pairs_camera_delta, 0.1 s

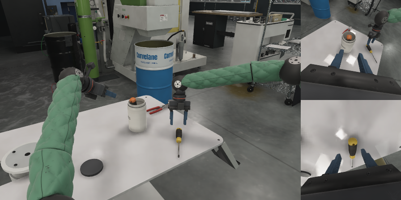R 149 121 1134, -3 99 15, 99 1 10, 61. L -184 -27 948, 50 23 83, 81 23 -55, 44. Camera 695, -2 -89 -45

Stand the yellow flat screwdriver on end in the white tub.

R: position x=+7 y=+6 z=+1 rotation rx=-5.5 ry=+6.5 rz=+0.6 | L: position x=+0 y=+0 z=+0 rotation rx=+0.0 ry=+0.1 rz=+0.1
